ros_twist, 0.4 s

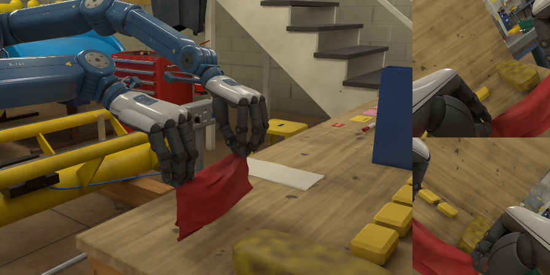R 722 -561 1034, 30 -12 -95, 75 -58 31, 0, tips 21 57 176, 30 72 179, 5 70 177, -17 70 173, -39 73 155. L 874 -406 1030, 14 -27 -95, -60 74 -30, 0, tips 21 -51 175, 30 -68 177, 5 -66 177, -18 -70 172, -40 -73 155. Camera 681 -1381 1345, 10 96 -28, 99 -11 -1

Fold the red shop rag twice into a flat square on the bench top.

right_twist: {linear: {x: 0.000, y: 0.000, z: 0.000}, angular: {x: 0.00, y: 0.00, z: 0.00}}
right_gripper: {position: 0.000}
right_thumb: {thumb_x: 0.000, thumb_y: 0.000, thumb_z: 0.000}
right_index: {index_x: 0.000, index_y: 0.000, index_z: 0.000}
right_middle: {middle_x: 0.000, middle_y: 0.000, middle_z: 0.000}
right_ring: {ring_x: 0.000, ring_y: 0.000, ring_z: 0.000}
right_little: {little_x: 0.000, little_y: 0.000, little_z: 0.000}
left_twist: {linear: {x: 0.000, y: 0.000, z: 0.000}, angular: {x: 0.00, y: 0.00, z: 0.00}}
left_gripper: {position: 0.000}
left_thumb: {thumb_x: 0.000, thumb_y: 0.000, thumb_z: 0.000}
left_index: {index_x: 0.000, index_y: 0.000, index_z: 0.000}
left_middle: {middle_x: 0.000, middle_y: 0.000, middle_z: 0.000}
left_ring: {ring_x: 0.000, ring_y: 0.000, ring_z: 0.000}
left_little: {little_x: 0.000, little_y: 0.000, little_z: 0.000}
